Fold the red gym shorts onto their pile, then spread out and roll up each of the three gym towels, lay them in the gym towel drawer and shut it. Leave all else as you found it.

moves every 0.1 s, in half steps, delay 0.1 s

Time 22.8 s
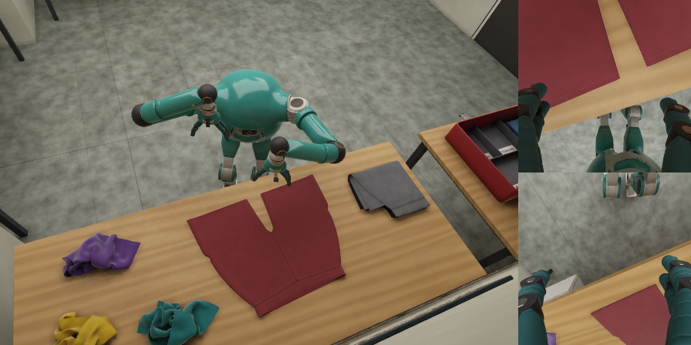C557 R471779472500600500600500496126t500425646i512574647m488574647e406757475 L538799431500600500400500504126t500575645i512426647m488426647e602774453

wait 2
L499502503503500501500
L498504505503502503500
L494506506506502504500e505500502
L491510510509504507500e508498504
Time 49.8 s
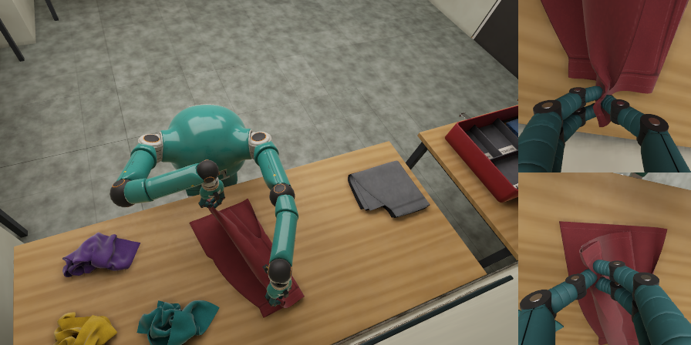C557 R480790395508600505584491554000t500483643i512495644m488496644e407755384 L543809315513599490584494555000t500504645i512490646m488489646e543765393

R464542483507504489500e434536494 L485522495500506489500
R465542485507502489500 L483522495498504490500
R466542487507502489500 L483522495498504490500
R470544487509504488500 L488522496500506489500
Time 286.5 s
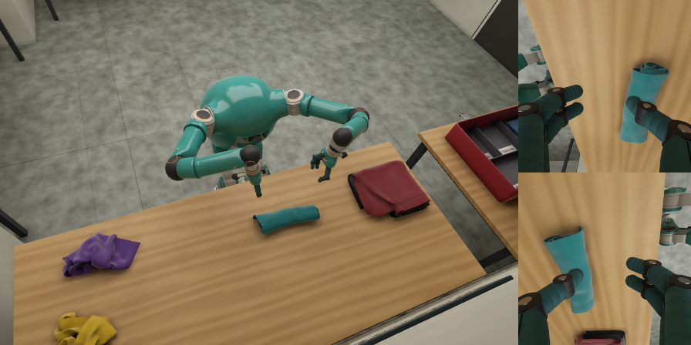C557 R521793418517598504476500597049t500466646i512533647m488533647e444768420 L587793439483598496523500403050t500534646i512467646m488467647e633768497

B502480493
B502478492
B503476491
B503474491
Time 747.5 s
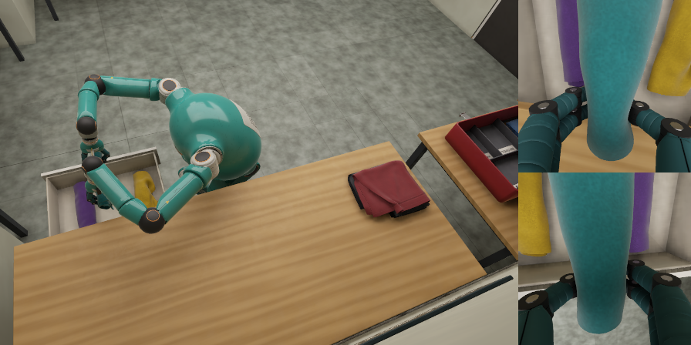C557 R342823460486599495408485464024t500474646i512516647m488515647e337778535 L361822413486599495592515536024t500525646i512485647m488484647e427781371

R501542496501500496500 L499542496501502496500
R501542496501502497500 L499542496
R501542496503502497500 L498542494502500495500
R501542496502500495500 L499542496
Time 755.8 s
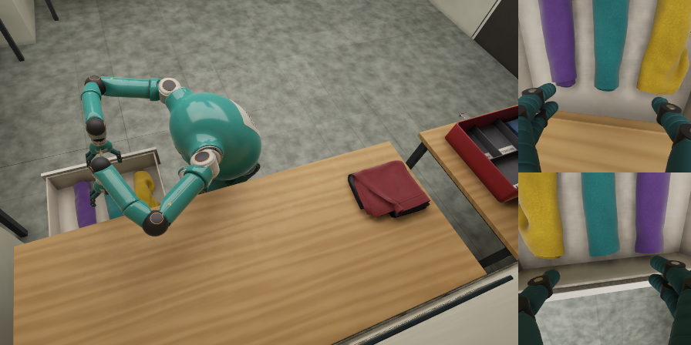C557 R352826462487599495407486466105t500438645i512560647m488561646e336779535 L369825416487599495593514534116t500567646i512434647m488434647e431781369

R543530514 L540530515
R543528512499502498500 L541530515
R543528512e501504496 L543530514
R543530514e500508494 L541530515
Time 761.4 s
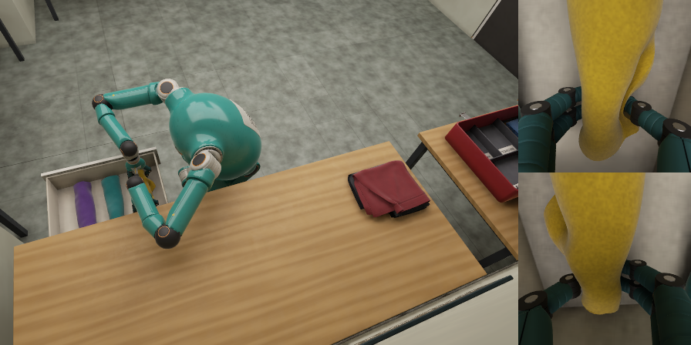C557 R379868472500600500406500465023t500476645i512516646m488516646e337804533 L396867425500600499594500533031t500527646i512478647m488478646e439800365

Rt500506499i500494499m500494499 Lt500493498i500511498m500509498
Ri500495499m500495499
Rt500505499i500496499 Lt500492498i500507498m500507499
Rt500504499i500497499m500497499 Lt500493498i500506498m500506499
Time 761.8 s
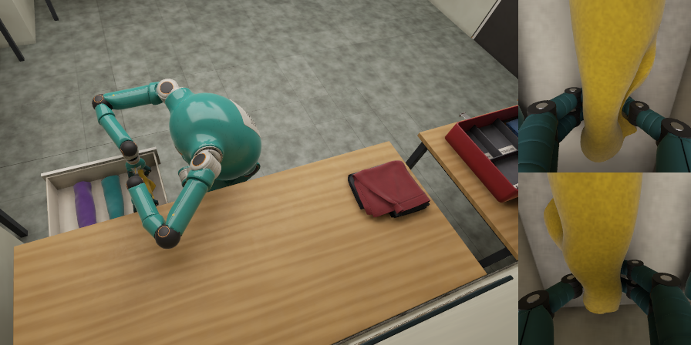C557 R379868472500600500406500465020t500477645i512514646m488514646e337804533 L396867425500600499594500533023t500525645i512485646m488484645e439800365

Rt500502500i500498500 L500500500t500493498
Rm500498500 Lt500493498i500506499
Rt500501500i500499500 Lt500494498i500505499
Rm500498500 Lt500495499i500504500m500503500
R498498501 L497496499t500496499i500503500m500502500
R493488498 L495488498502498499500t500497500i500502500m500501500
R489478498501500497500t500502500m500498500 L492480496501498497500t500497500
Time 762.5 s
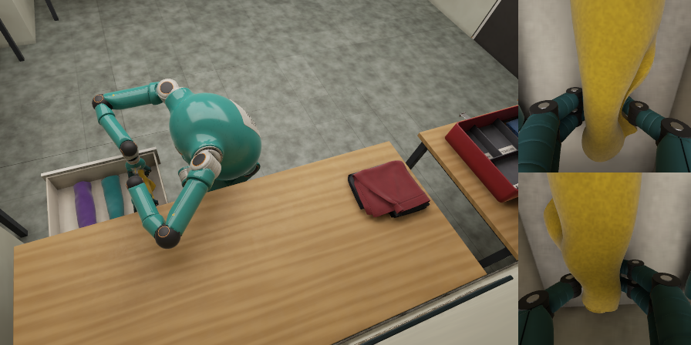C557 R379868472500600500406500465023t500475646i512515647m488515647e337804533 L396867425500600499594500533022t500525645i512486646m488485646e439800365

R486474497501500496500 L490476497501498497500t500498500m500501500
R484476497501498496500t500502500i500499500 L490476497501500497500i500502500
R486476497501498497500t500502499m500498499e496478506 L490476495501500496500
R487476498501500497500i500498500 L490476495502498495500
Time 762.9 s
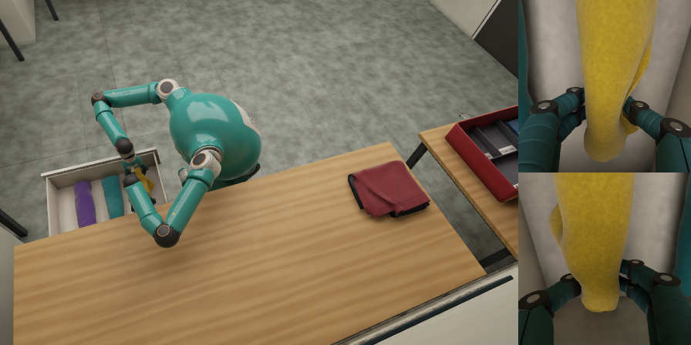C557 R376863471503600501406503465023t500474646i512515647m488515647e336801535 L394862425502600501594498534024t500526646i512486647m488484647e439798365

R487476498503500497500 L490476497i500502499m500501500
R487476498 L492476496501498497500
R487476498501498497500 L492476495501498496500
R489482498501498496500 L492480496t500498499
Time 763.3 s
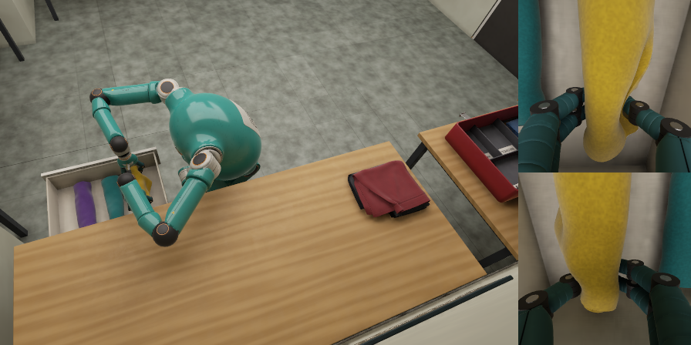C557 R373858471504600502407505464023t500474646i512515647m488515647e336797535 L392857424505600502593495536024t500526646i512486647m488484647e438795366

R493490498 L496490499
hold
hold
hold
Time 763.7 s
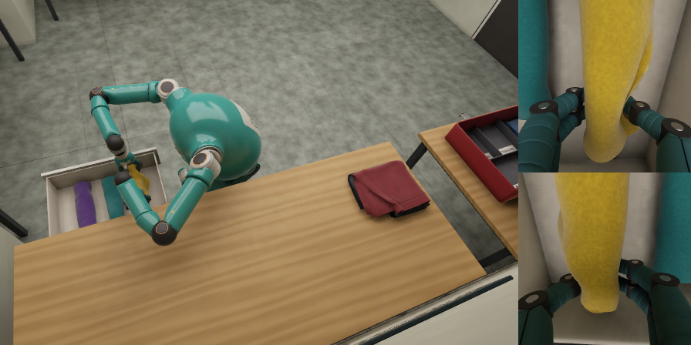C557 R372855471506600502407507464023t500474646i512515647m488515647e335796536 L391854424506600502593494536025t500526646i512486647m488484647e437794366

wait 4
R498508501501500497500 L499506498501500497500
R496516501502500495500 L497514497502500495500
R496518501502502495500 L495518498504500492500
R498518501502500495500 L495518498504500492500
R497518499502500495500 L497518497502500495500
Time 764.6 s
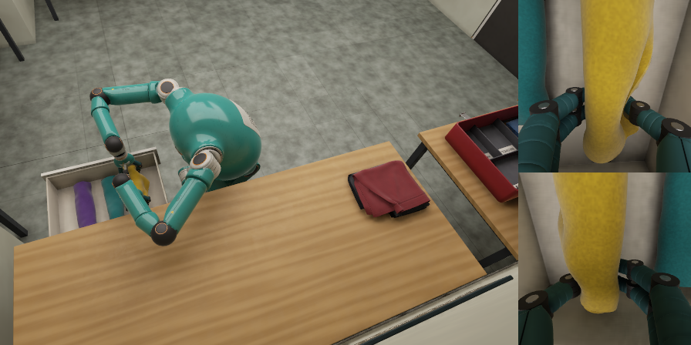C557 R371858471509600504407510464023t500474646i512515647m488515647e336798536 L390857423509600504593490536025t500526646i512486647m488484647e436796366

R497518499502500495500 L497516497502500495500
R503514503 L503514501
R508512505 L510512503
R513510506 L512510504
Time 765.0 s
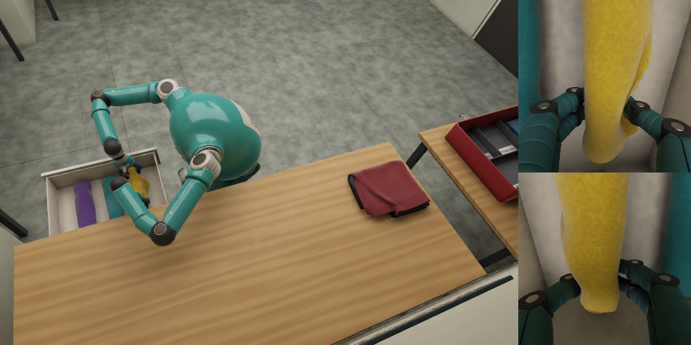C557 R371862471512599505408513464023t500474646i512515647m488515647e336800537 L390860423513599505592486536025t500526646i512486647m488484647e435798367

R512510504 L512510504
R510510505 L512510504
R510510505 L510510505
R512510504 L510510505
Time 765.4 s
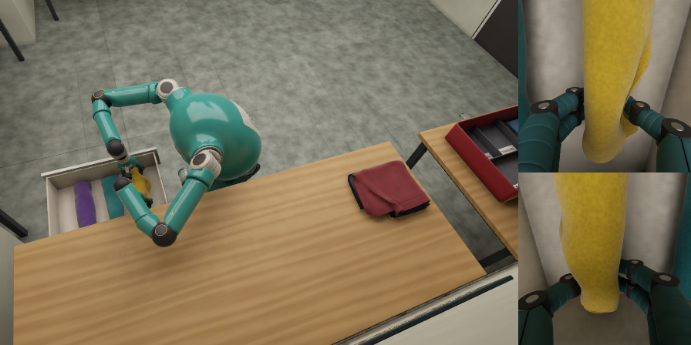C557 R374864472512599505408513464023t500474646i512515647m488515647e336802536 L393863424513599505592486536025t500526646i512486647m488484647e436799366

R513510506 L513510506
R511510507 L514510503
R510510505 L512510504
hold
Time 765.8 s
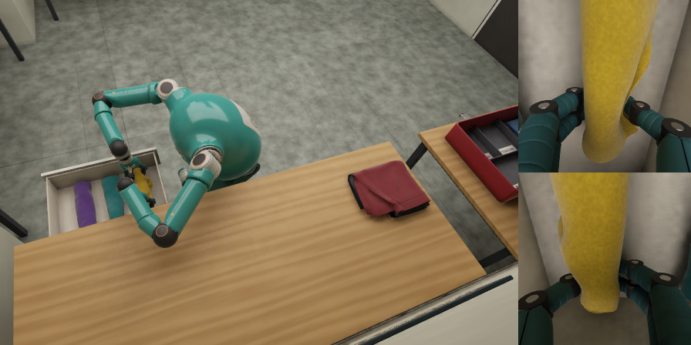C557 R376866473512599505408513464023t500474646i512515647m488515647e336804536 L395865425513599505592486536025t500526646i512486647m488484647e437800366

R503502501 L503502501
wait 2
Ri500499500m500499500 Li500501500m500501500
Rt500494501i500509501m500509502 Lt500506501i500491502m500491502
Rt500480501i500527501m500527502 Lt500521501i500471502m500472502
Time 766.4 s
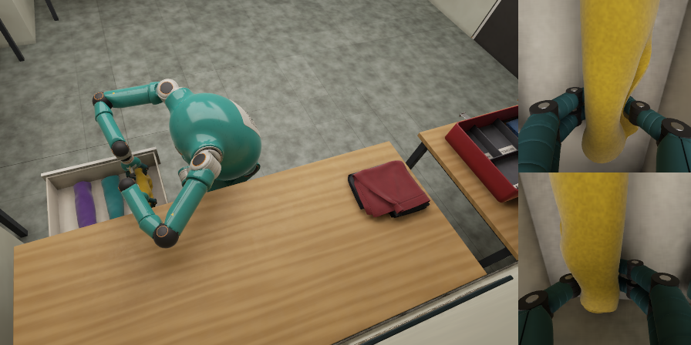C557 R377867473512599505408513464023t500474646i512515647m488515647e336804536 L396866426513599505592486536024t500526646i512486647m488484647e437801366

Rt500471500i500532501m500536500 Lt500531500i500460500m500466501
Rt500475499i500532499m500532499 Lt500527499i500465498m500467498
Ri500521498m500521498 Lm500479497
Rm500510498 Lt500506499
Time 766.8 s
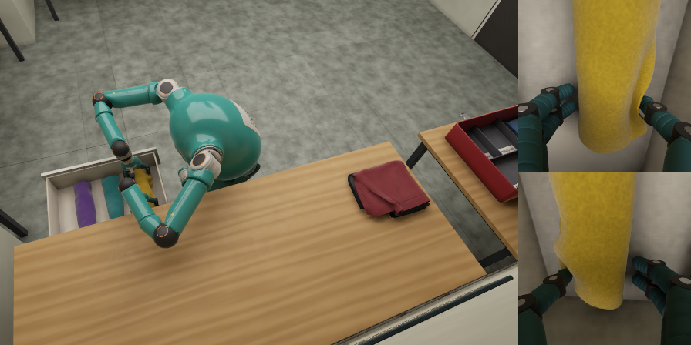C557 R377867473512599505408513464079t500449647i512544649m488546648e336804536 L396866426513599505592486536084t500553647i512451649m488453649e437801366

hold
hold
hold
hold
hold
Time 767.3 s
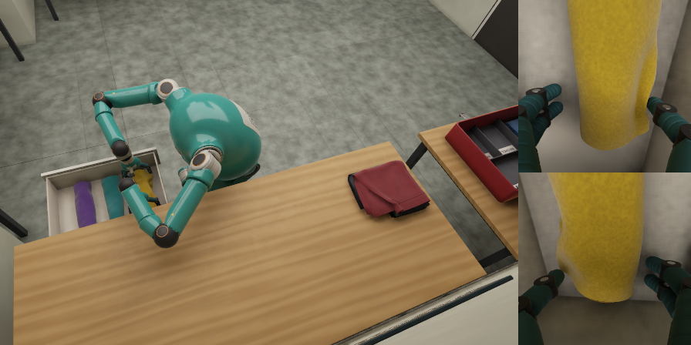C557 R377867473512599505408513464095t500443646i512555647m488556647e336804536 L396866426513599505592486536099t500559646i512442647m488442647e437801366

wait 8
R500484500499498503500 L500484500499500503500
R500466500498498505500 L500468500496500506500e504474494
R500458500496500506500 L500460500496500508500
R501460502498500505500 L503460501496500508500
R501460502498500507500e497464497 L503460501496500508500
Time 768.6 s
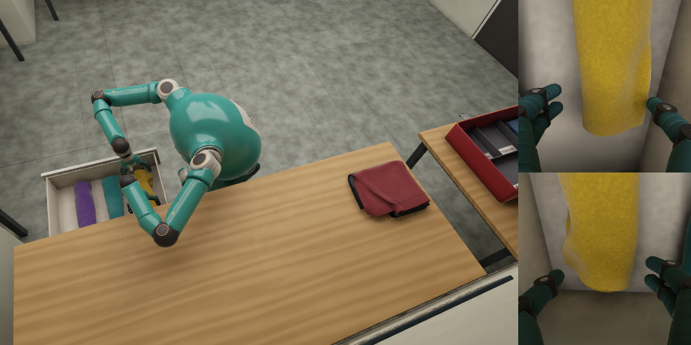C557 R377861473509600503407510464095t500443646i512555647m488556647e336801536 L396860426509600503593490536099t500559646i512442647m488442647e438796366

R499458498496500508500e497464497 L501460502498500505500
R495456498496498508500 L496458499498500505500
R488454496498500507500 L488456496496500508500
R485454495498500507500 L485454495496500508500
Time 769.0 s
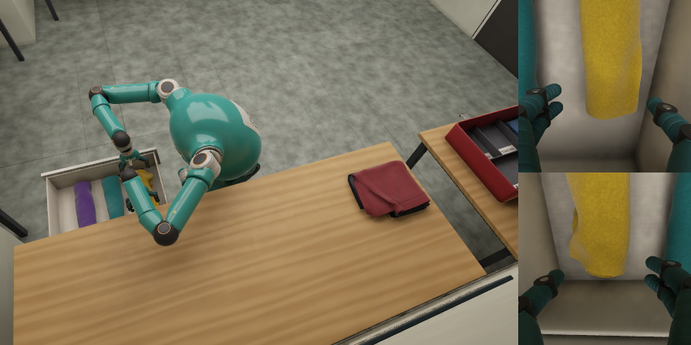C557 R377852473504600501407504463095t500443646i512555647m488556647e335794536 L396851426504600501593496536099t500559646i512442647m488442647e439792365

R485454495498500507500 L485454495496500508500
R485456495496500508500 L487456494496500508500
R485456493496500508500 L485456495496500508500
R485454495496500508500 L483454495498500507500
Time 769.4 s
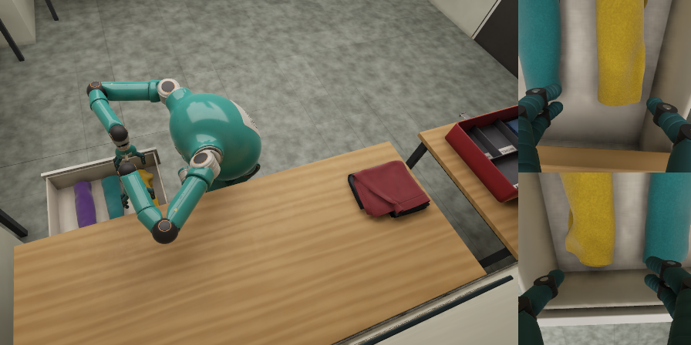C557 R373842472498600499407498463095t500443646i512555647m488556647e335787536 L393841424498600498593503536099t500559646i512442647m488442647e439787365

R485454495496500508500 L483454495498500507500
R485454495498500507500 L485454495496500508500e501470502
R485454495499500509500 L488454496496500508500
R485454495497500510500 L486456497496500508500
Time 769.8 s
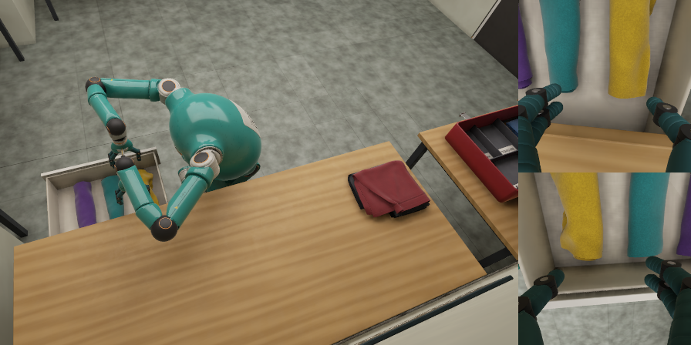C557 R370832471493600497407492463095t500443646i512555647m488556647e336781536 L389831423492600497593509536099t500559646i512442647m488442647e439782366

R486458497496500508500 L486458497496500508500
R490474497 L490474497
R497492499 L497492499
hold
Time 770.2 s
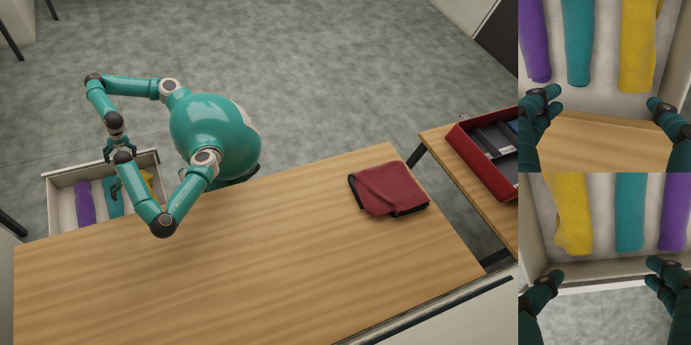C557 R367823470487599495408486463095t500443646i512555647m488556647e337776536 L387823423487599494592514536099t500559646i512442647m488442647e438778367

hold
R483498512495488504500t500507500i500497500m500496500 L505492490499498503500
R466496525490474508500t500515500i500489500m500488500 L508486480499498504500
R460496529488470507500t500513500i500489500m500488500 L510484475498496507500
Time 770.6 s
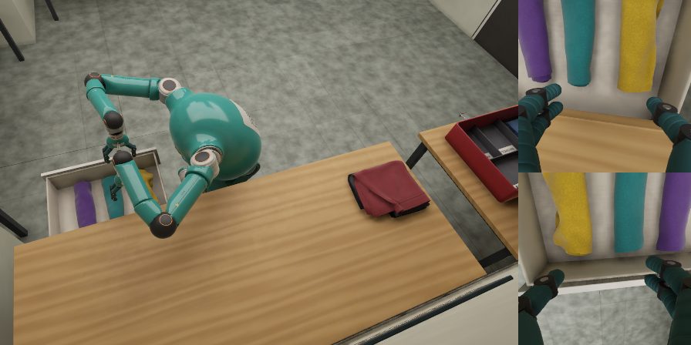C557 R366823470486599493410485460094t500444646i512555647m488555647e337776538 L387822422487599494592515536099t500559646i512442647m488442647e439778366

R461496527488470507500i500489500m500488500 L510486475498496505500
R461496527489470506500i500489500m500488500 L508484474498498505500
R461496527490470508500t500502500i500488500m500488500 L508484474498498505500
R461496529488470509500t500504500i500488500m500488500 L509486473498496505500
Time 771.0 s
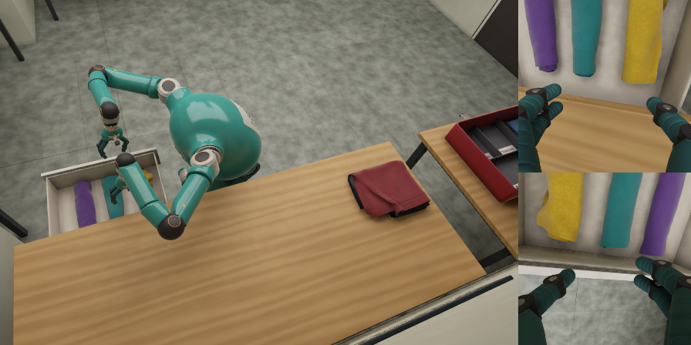C557 R357822476484597481422476443068t500457646i512542647m488541647e336778555 L389819416482598492591519538099t500559646i512442647m488442647e446776364

R461496527488468507500t500508500i500488500m500488500 L509486473498496505500
R459496528489468506500t500511500i500488500m500489500 L510484475498498505500
R461498527489470506500t500512500i500494500m500495500 L510484475498498505500
R466504525487472505500t500512500i500495500m500496500e529500575 L510488475499496503500
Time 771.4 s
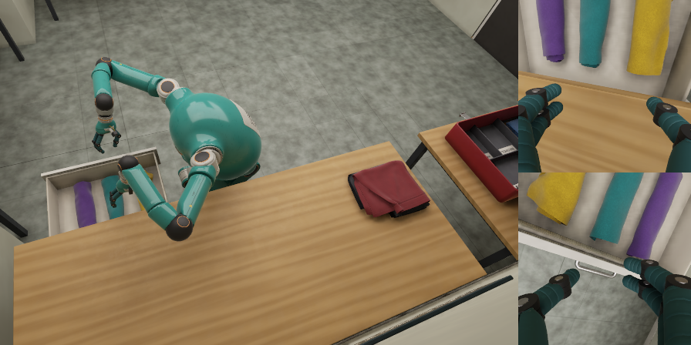C557 R348821482485594469439467428047t500464646i512528647m488527647e340780571 L391815410479597490589523540099t500559646i512442647m488442647e454774363

R473512525484472504500t500503499i500496499m500497499 L510490480499496503500
R475516524484470504500t500503500i500498500m500498500 L510492480
R476516521484470504500t500503500i500498500 L510492480499498503500
R476516521484472504500t500507499i500497499m500497500 L510492480499496503500
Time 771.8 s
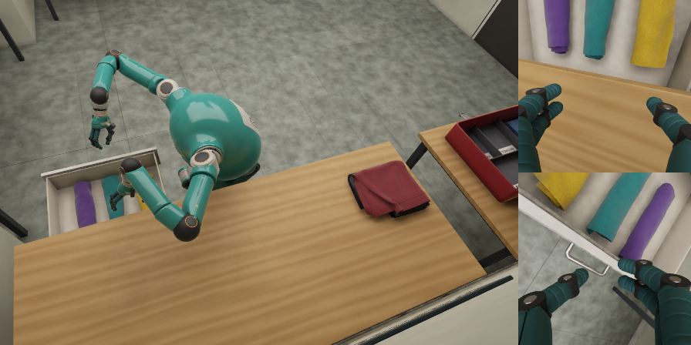C557 R342823487491589456456457421034t500472645i512523646m488523646e347781586 L393813406477597489587526541099t500559646i512442647m488442647e460773362

R476516521484472504500t500501500i500499500m500499500 L510492480499496503500
R474518522484472504500t500501500i500501500m500501500 L510492480499496503500
R474518522484472504500m500501500 L510492480499496503500
R472518523484470504500m500501500 L510492480498496501500
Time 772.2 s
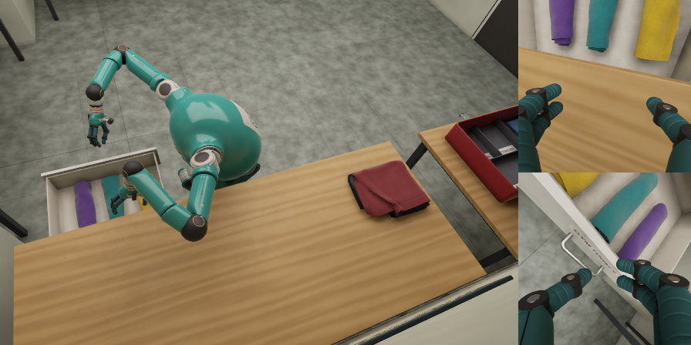C557 R337827491499583445475446419029t500476645i512522646m488522646e354781597 L395811401475596488586528543099t500559646i512442647m488442647e466772362

R472516523485470505500 L510492480498496501500
R472516523485472505500 L510492480499496503500
R474516522486472503500 L510492480499498503500
R476518521486472503500 L510492480499498503500
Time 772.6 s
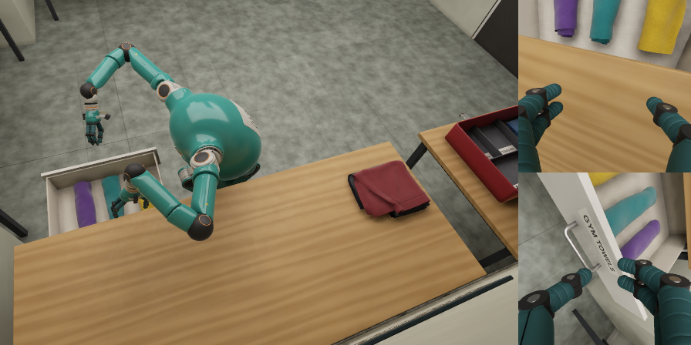C557 R331830496509577436494437423029t500476645i512523646m488523646e357781601 L397810396474595486584530546099t500559646i512442647m488442647e472771363

R478522521485472505500 L509492478499496503500
R488536513487476505500 L513492476499494503500
R499552504489482506500 L514490474499492503500
R506562500489486506500 L512490474499492503500
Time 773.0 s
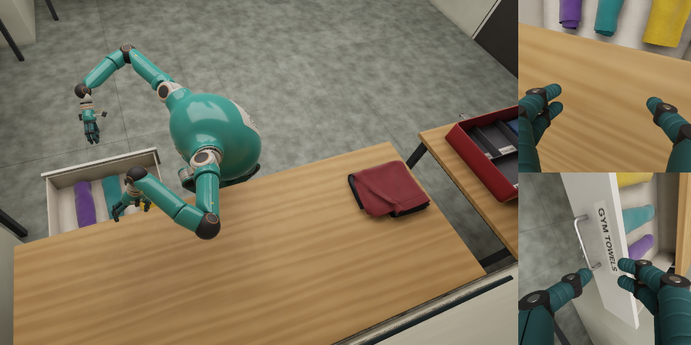C557 R327835500520570432510429430029t500476645i512523646m488523646e357784602 L399808392472595484582532548099t500559646i512442647m488442647e478770364

R506562500489488506500e492524496 L512490474499494503500
R504562501491488505500 L513488472497492503500
R504556501491488505500 L512488474498492501500
R503538501 L507492485498496501500
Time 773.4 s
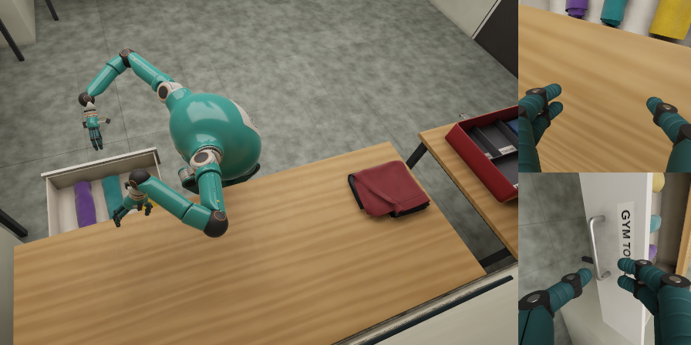C557 R328848499525566429520424438029t500476645i512523646m488523646e356790601 L402805386471594482578534552099t500559646i512442647m488442647e484768365

hold
hold
R500498500500498500500
R500500500
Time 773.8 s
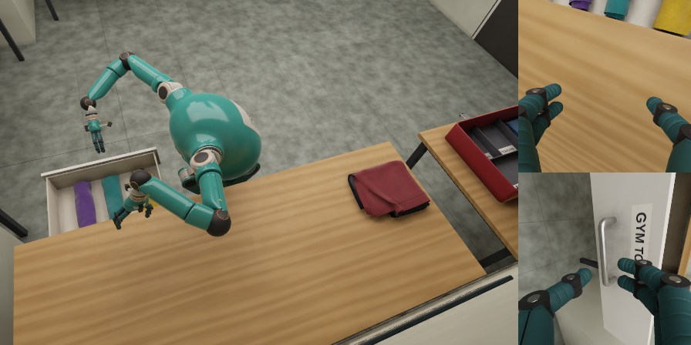C557 R329853500526564428523423440029t500476645i512523646m488523646e356794600 L403804384471594480577535553099t500559646i512442647m488442647e486768366

R500500500500500500500
R501502497
R503508490
R505516483
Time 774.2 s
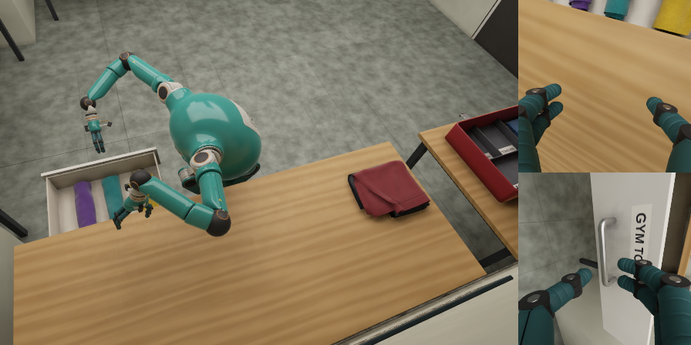C557 R329853499526564428523423440029t500476645i512523646m488523646e355794600 L403804384471594480577535553099t500559646i512442647m488442647e486768366

R503520480
R503520480
R505518479
R507518478
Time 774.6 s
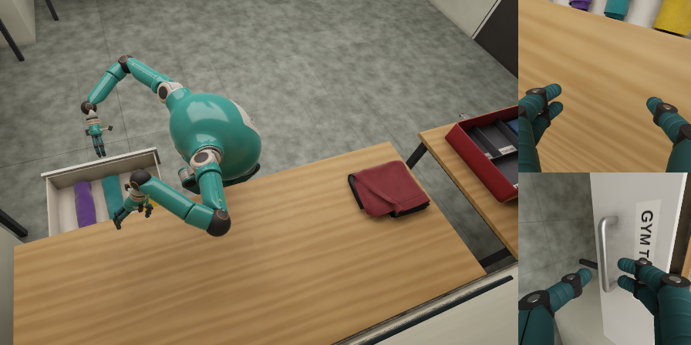C557 R330857495527564428523423440029t500476645i512523646m488523646e354798598 L403804384471594480577535553099t500559646i512442647m488442647e486768366

R505520479
R503520480
R502512489
hold
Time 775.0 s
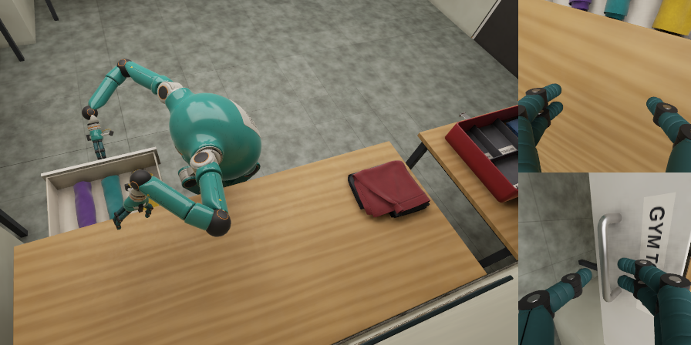C557 R331861491527564428523423440029t500476645i512523646m488523646e352802595 L403804384471594480577535553099t500559646i512442647m488442647e486768366

hold
R500500500
hold
R502502495
R504504492
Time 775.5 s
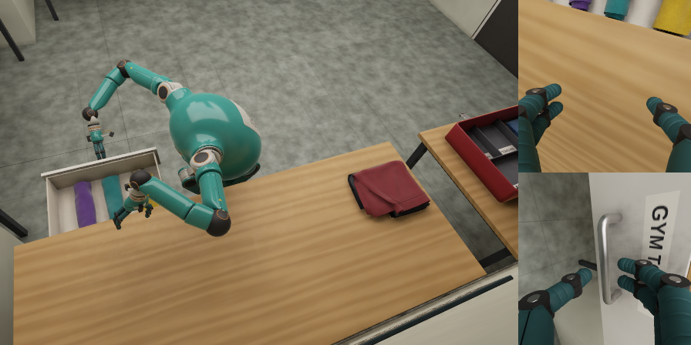C557 R331862490526564428523423440029t500476645i512523646m488523646e352802595 L403804384471594480577535553099t500559646i512442647m488442647e486768366

R504508492502500499500
R504508492
R504506492
R504506492
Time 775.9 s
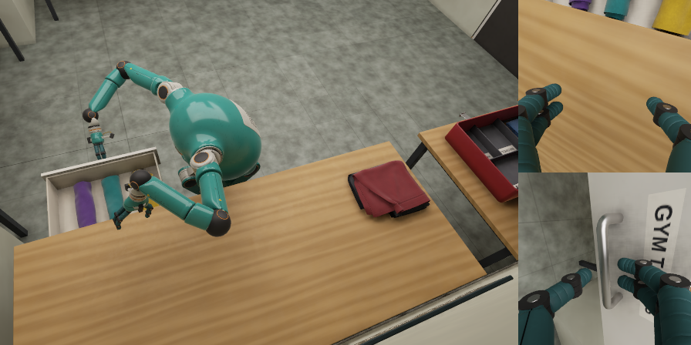C557 R332863489527565428523424439029t500476645i512523646m488523646e351803594 L403804384471594480577535553099t500559646i512442647m488442647e486768366

R504508492
R503508490
R503506490
R504506492
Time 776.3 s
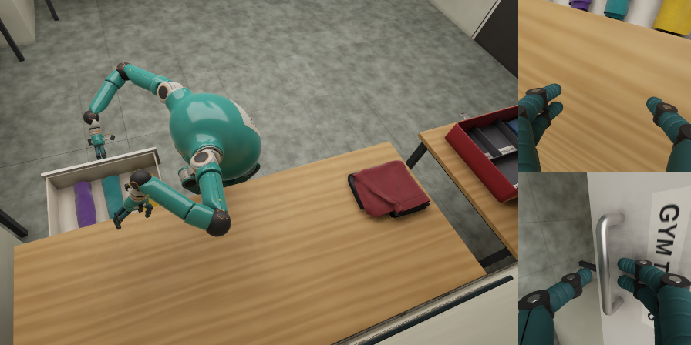C557 R333864487527565429523424439029t500476645i512523646m488523646e350805593 L403804384471594480577535553099t500559646i512442647m488442647e486768366

R504506492e495498493
R502504495
hold
hold
